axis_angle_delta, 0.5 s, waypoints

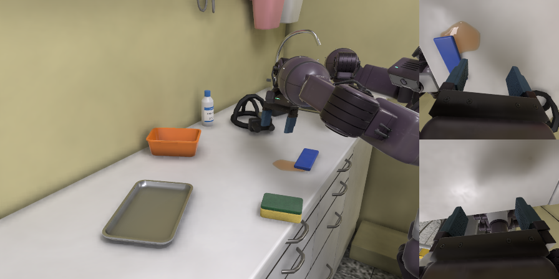R 560 1 948, 0 0 -100, 0 -100 0, 94. L 664 333 963, 4 20 -98, 98 -17 1, 76. Camera 260 1326 1358, 51 -77 -39, -83 -55 0

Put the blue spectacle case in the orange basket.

left position: -8.7 -4.8 -2.5; rotation: -0.01 0.03 1.00 18.0
